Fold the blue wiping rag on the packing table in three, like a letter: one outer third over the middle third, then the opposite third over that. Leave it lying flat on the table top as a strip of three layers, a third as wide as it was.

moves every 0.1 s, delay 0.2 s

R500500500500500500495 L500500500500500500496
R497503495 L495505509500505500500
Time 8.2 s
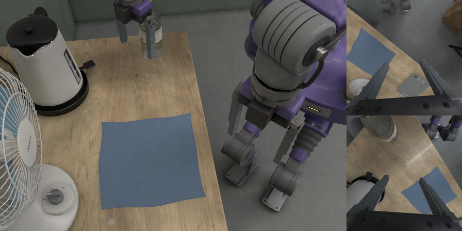C554 R479652411500600500579500438080e570590461 L537631328500600500579500438080e608608384

R492507487500500500494 L489513524500513500493
R488511482 L484518535500517500500
R486512480500500500496 L483520537500519500489
R487512480 L483520535500519500500
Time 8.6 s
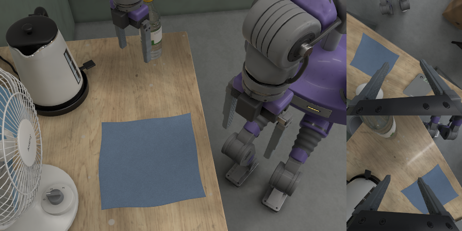C554 R476655406500600500579500438070e566591459 L533635337500600500568500427073e613602391

R488511481500500500495 L484520534500519500496
R488512482 L484520535500519500500
R488512482499499500495 L484521534500519500497
R488512482 L485521532500519500500
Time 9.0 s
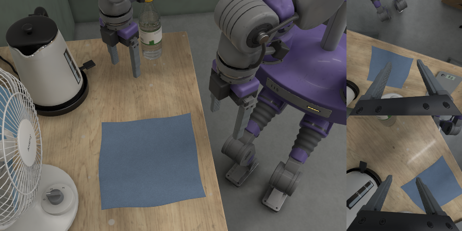C554 R470660397500600500579500438057e558594454 L525645354500600499541499409062e617598397

R489512483500500500496 L486521531500518500496
R490512484 L486522530500518500500
R490512484500500500495 L486522528501519500496
R491513485 L487521526501519500500
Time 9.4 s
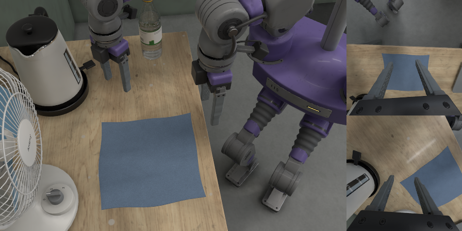C554 R466666390500600500579500439048e552597449 L519655367500600499515499401054e617597400

R491513486 L488521524500519500500
R492512488 L490521523500519500500
R493512489 L491522521500518500500
R494512490 L491521518500518500500
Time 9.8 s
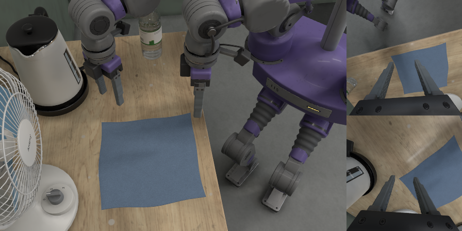C554 R462671384500600500579500439048e546601445 L514664377500600499486499401054e616597402

R494512491 L492521516500519500500
R495511493 L494521513500519500500
R496511494499499499500 L495520511500519500500
R497511496 L496519508500519500500
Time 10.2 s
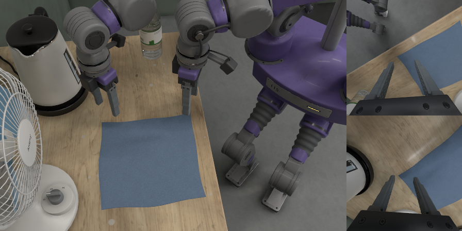C554 R460676381501600500579500439048e543604442 L511673384500600499459499409054e614598402

R498511497500500500500 L498519505500518500500
R499508498 L499514503500513500500
L500506501500506500500
L500501500
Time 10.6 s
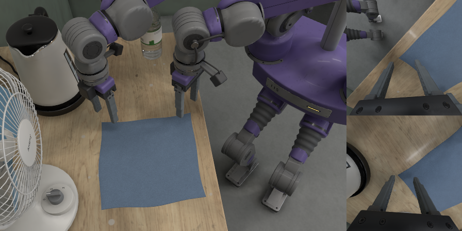C554 R459680379501600500579499439048e542605441 L510680386499600499440499420054e612599403

R500500501 L500500500
hold
R499505499 L499505499
R497513496 L497512497
R496518495 L497518496
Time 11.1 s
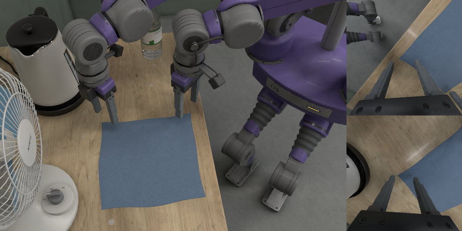C554 R459680380501600500579499439048e541605441 L510680386499600499440499420054e612599403

R497520497 L498520497
R500517499 L500517499
R501512500 L500512500
R500507500 L500507500
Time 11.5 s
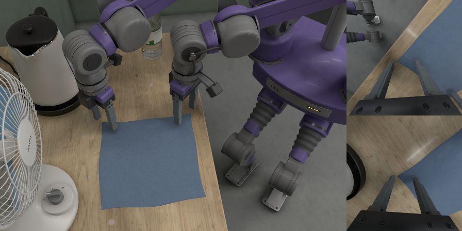C554 R458689378501600500579499439048e540607439 L509689384499600499440499420054e609600402

hold
hold
R501504499500500500491 L498504499501500500490
R502503499500500500483 L497503498501500500481
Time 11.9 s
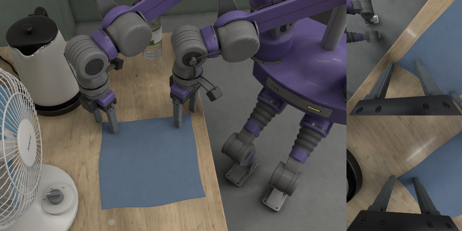C554 R458689378501600499579498439047e539607439 L509689384499600498440498420054e609600402

R502503499 L496502498
R502502499501499501479 L496503499501500499490
R501503500 L496503498
R501503500501500501490 L496503498500500499490
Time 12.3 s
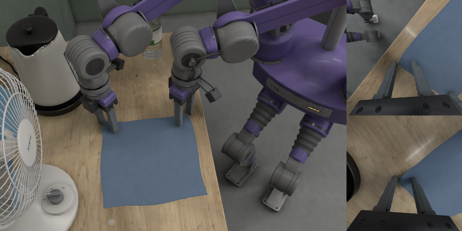C554 R459689378502600499579498439025e540607439 L508689384498600499440498420030e608601401

R502503500501500500490 L496503498
R501503500500500500493 L497503499501500499491
R502503499 L496503498
R502503499 L496503498501500500494
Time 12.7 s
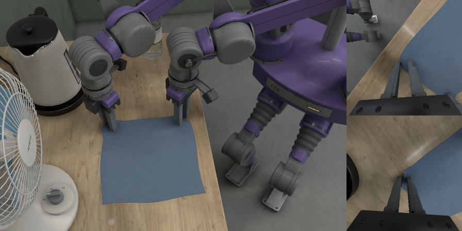C554 R461689377502600499580498440008e541606440 L507689383499600498440498420013e607602401

R503503499 L496503498500500500495
R503503499 L497503498
R501502500501500500495 L497502499
R500501501501502500500 L498501500500499500500
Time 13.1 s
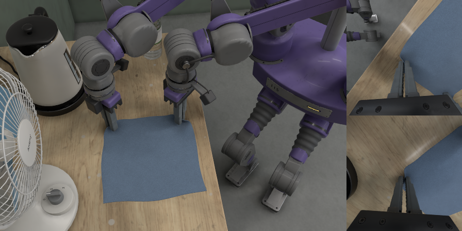C554 R462689377501600499580498440006e542605440 L505689382499600499440499420003e605603401

R499497502500508500500 L498497501500492500500
R499494502500515500500 L499494502500485500500
R500492502500518500500 L500492502500482500500
R500492501500517500500 L500492501500483500500
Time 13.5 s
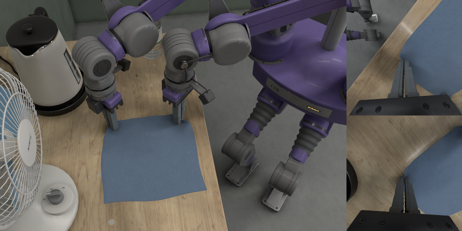C554 R462688378501600499575499433002e542605440 L505688382499600499446499416002e605603401

R500494501500511500500 L500495500500489500500
R500498500
hold
hold
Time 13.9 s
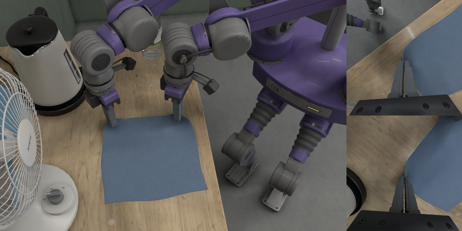C554 R462686378501600499560499420002e543605441 L505686383500600499464499407002e606603401

R497500517501505501500 L497500517501495500500
R495500533501510502500 L495500534502490500500
R495500537501511501500 L495500537502490500500
R496499529502510501500 L496499529502491500500
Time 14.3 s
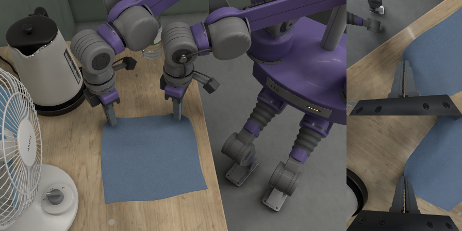C554 R461686385500600500554500416002e544602444 L504686389500600500471500404002e605603403

R497495512502513502500 L498495512503487500500
R500491497503516502500 L500491498503483500500
R502490489503518502500 L502490491504481501500
R502492486503519502500 L502491488504481501500
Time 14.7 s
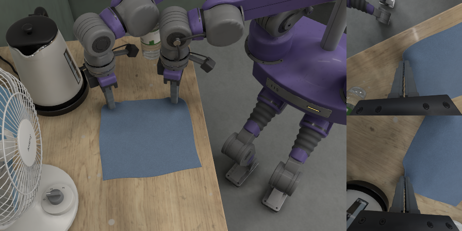C554 R459684392498600502540503408002e546601446 L503684396499600503486503401002e605602404

R501494484502519503500 L502493486504481500500
R502495482502519503500 L503495485503481500500
R502496482502519502500 L503497484503481500500
R503498481502519502500 L503498484504482500500
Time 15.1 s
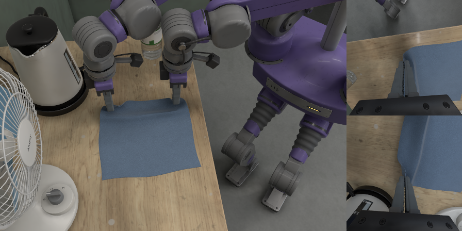C554 R460681386496600507513508401002e545603442 L503681391497600508515508401002e607601402

R502500481503519503500 L502500484504482500500
R502501481503519503500 L503501484503481500500
R502502482502519502500 L503502485503481500500
R502504484502519502500 L503504486504481500500
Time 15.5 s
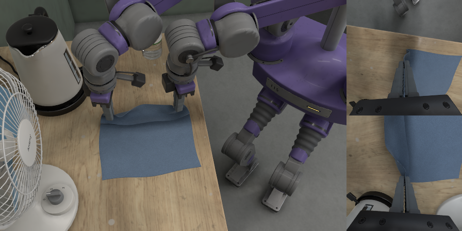C554 R461680377495599512484511402002e542607437 L505680384494599512541513410002e609601400

R502506486502519502500 L502506488504481500500
R502507488503519502500 L502507489503481500500
R501508491503519502500 L501508492503482500500
R501508493502517502500 L501508495503483500500
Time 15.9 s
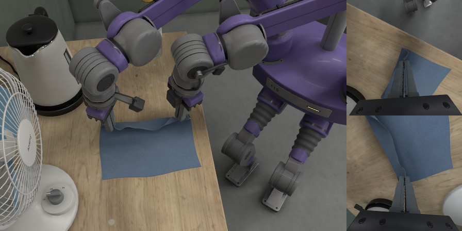C554 R462682371496598517457514411002e539612431 L506682379490598515565518426002e610601398

R500506496501511502500 L501505497502489500500
L500502499
hold
hold
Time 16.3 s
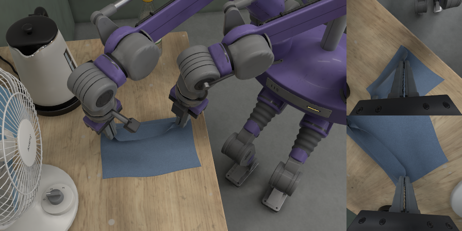C554 R463685368497598520439515422002e537615429 L506685377487598516578520441002e611601398

hold
R500500498 L501500498
R500500495500500500514 L501500495500500500514
R498500493 L504500494
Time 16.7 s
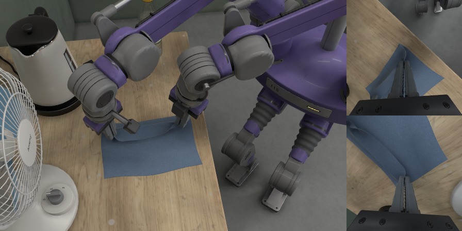C554 R463685368497598520439514422002e537615429 L506685376487598516578520441002e611601398

R496500493500500500532 L506501494500500500529
R494499492 L508500494
R493500490499500500515 L509499493500500500508
R491503488492500500500 L507495491498499499500
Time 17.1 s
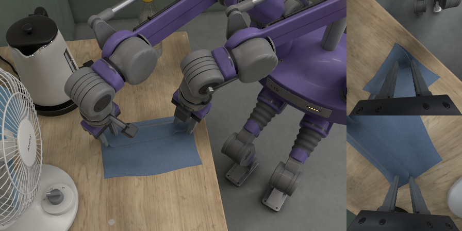C554 R461685364497598520439514422039e535619426 L509685373487598516578520441038e612600397

R489507486485500501500 L504491489496499497500
R489507487483500501500 L503491488496500497500
R491506488484500501500 L504495485497500497505
R494505492490500501500 L505498482497499498500
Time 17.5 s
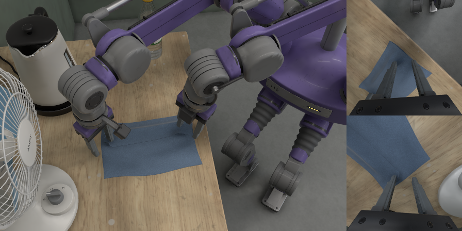C554 R457687359497600504439501421040e534618428 L511682369490599512579515441038e613600397

R497505496 L504499483497499498500
R499503497 L504500483497500498500
R500499497500499500508 L504501482497500498503
R505489491501499499500 L504502482497499497500
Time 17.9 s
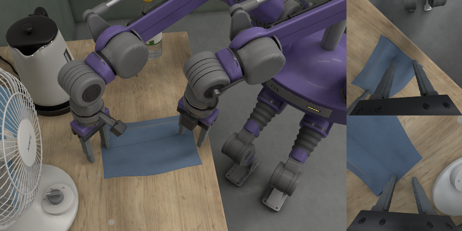C554 R455688357496600495439493421040e534617430 L513681362493599508580510441043e612601396

R512479483503499498513 L504502484497499497500
R520485475504499497500 L503503486496500497500
R522497473504498496500 L503504488496500497500
R515502482 L501504493497500498500
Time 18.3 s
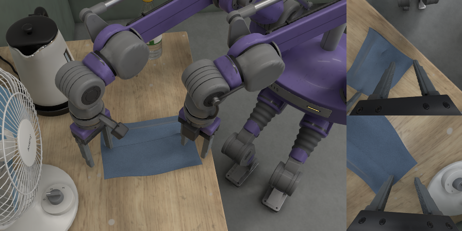C554 R460683350499600498440498420053e533622425 L515682355497600503581504441046e610602394

R505502494501500499500
hold
hold
R500509498 L501509499
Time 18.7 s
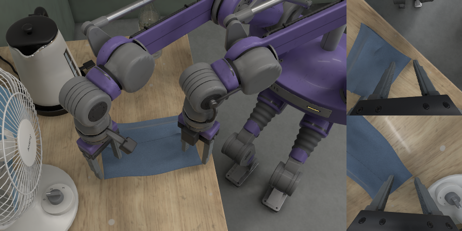C554 R464683346501600501441501419053e533627421 L515683353499600501581501441046e609603394

R500518498 L501518499500499500500
R500517498 L500517499
R500510500500499500491 L500511499500500500492
R502505501 L499505500
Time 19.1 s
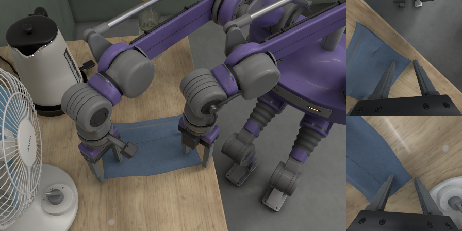C554 R464689345501600501441501419053e533626421 L515689353499600500581501442046e609603394

R503502502500500500483 L497502501500500500485
R503502502 L496502501
R502502501500500500490 L497503500500500499490
R502502501 L497503500
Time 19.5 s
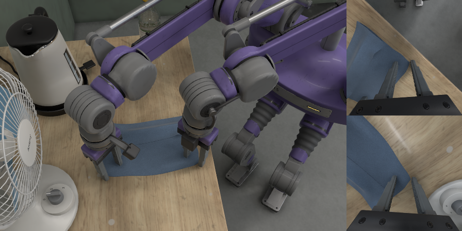C554 R465689346501600501441501419036e534624422 L514689353498600501581502442031e608604393

R502502501500500501490 L497503499500500499490
R503502502 L496503499499500500490
R502502501500500500490 L497503499499500500493
R503502501 L497503500
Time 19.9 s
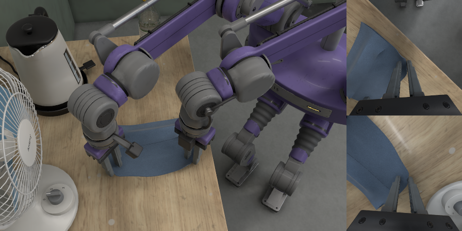C554 R466689347501600501442501419018e535622423 L513689354499600501581502442013e607605393

R502503501500500500495 L497503500
R503503502 L496503500
R502502502 L496503500500500500495
R501502500 L497502499
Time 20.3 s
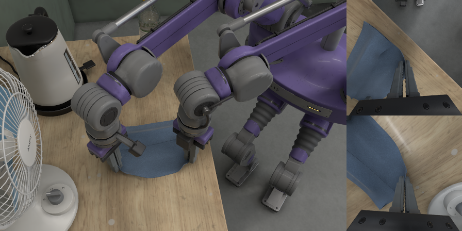C554 R468689348501600501442502419002e536620424 L511689354499600501581502442003e606605393

R501500498500499500500 L498501498500501500500
R501497497500492500500 L499497498500508500500
R500494498500485500500 L499493498500515500500
R500491499500482500500 L500491499500518500500
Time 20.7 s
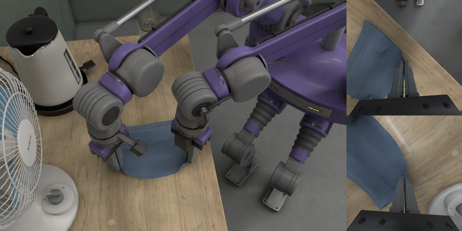C554 R468689347501600501446502416002e537620424 L511689353499600501578502438003e606605393

R500491499499483500500 L500492499500518500500
R500495499499489500500 L500496500500511500500
R500499500500496500500 L500499500
hold
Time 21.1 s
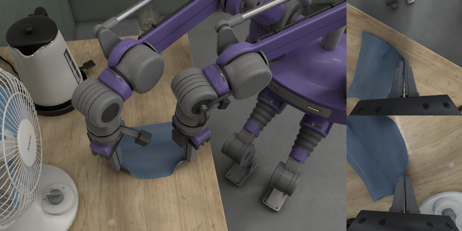C554 R468686347500600501466501406002e537620424 L511686353499600501562502422003e606605393

hold
R500497502499493501500 L500496502498508499500
R499493505498486501500 L499493505497515499500
R499492507497483501500 L499492508497517499500
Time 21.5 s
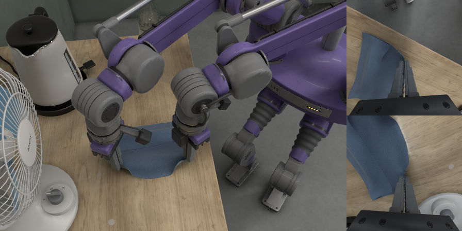C554 R468685347500600501470500405002e537619425 L511685353499600500559500419003e606605393

R498493508497483501500 L499493509497517499500
R498494508497483502500 L500494509497517499500
R498494509497483502500 L499495510497517499500
R498495510497483501500 L499495512497517499500
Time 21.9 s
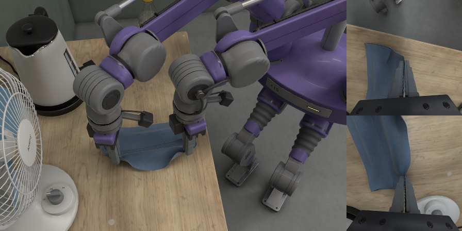C554 R468682351498600495498495400002e539614429 L510682357500600495533495406003e607604395

R498497511498483501500 L499496512497517499500
R498497511498483502500 L499497512497517499500
R498497511497483502500 L500498512497518499500
R497498511497483501500 L500498513497518499500
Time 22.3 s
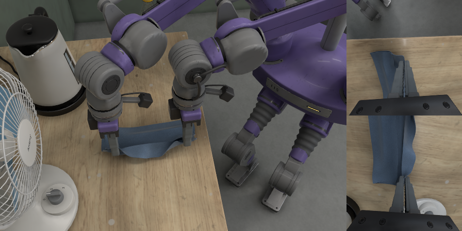C554 R467680355498600492520492402002e542609433 L510680362500600491512491401003e608602398

R497499511497482501500 L499499513497517499500
R497500511497483502500 L498500512497517499500
R498501511497483502500 L499501511497517499500
R499502509497483501500 L499502511497517499500
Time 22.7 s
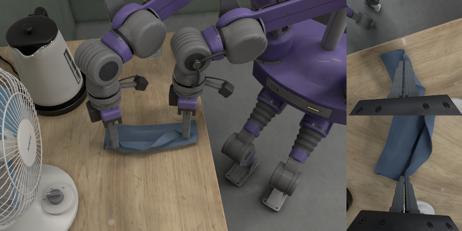C554 R466680360499599487545489411002e543606438 L509680367498599487485487402003e610600400

R498503508498483501500 L499502509497517499500
R498504507498483502500 L499503508497517499500
R499504506497483502500 L500504507497517499500
R500505505497483501500 L500505506497517500500
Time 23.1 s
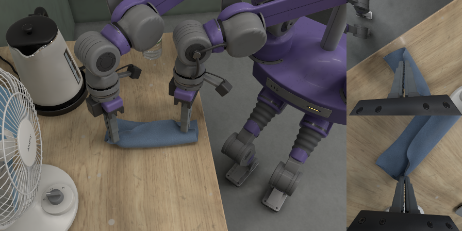C554 R465681363501599483566487426002e544604440 L509681371496598483461483410003e612599402

R499505504497484501500 L499506504498516500500
R499503502498490501500 L499504502499510499500
R500501500500496500500
hold
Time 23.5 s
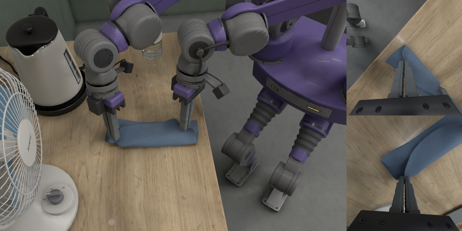C554 R465683365503598479581485443002e544604441 L509683373493598481442480421003e613598402

hold
L503501503500500500514
L505501506500500500532
L506500509
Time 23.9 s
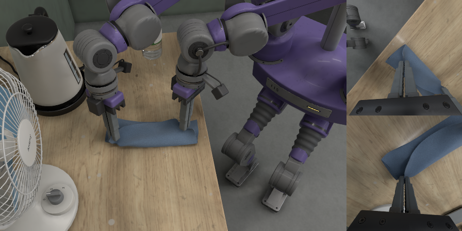C554 R465683365503598480581485443002e544604441 L509683373493598481442480421003e614598402

L507500510501500500524
L509502513507500497500
L511504515513500493500
L511505514516500492500
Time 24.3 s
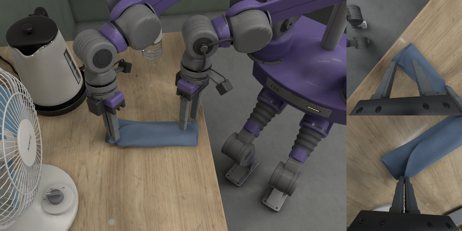C554 R465683365503598480581485443002e544604441 L513684379495599488442487420041e616597403

L509506512516500493500
L506509508510500495500
L503511505504500498500
L501508503
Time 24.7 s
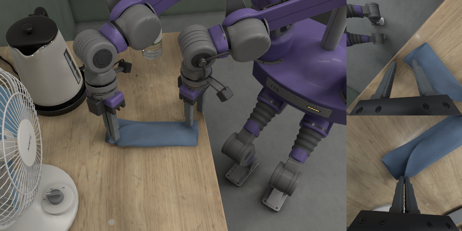C554 R465683365503598480581485443002e544604441 L516686383504600505442507419041e612599401

L500501501500499501500
L497489499501494505500
L492479496502489509500
L485477493502486510500
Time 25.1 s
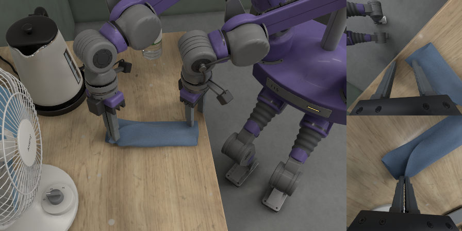C554 R465683365503598480581485443002e544604441 L516686384501600507444506417041e614598401

L477481490502486511500
L470486488502486511500
L467490486502486511500
L465495486502486511500
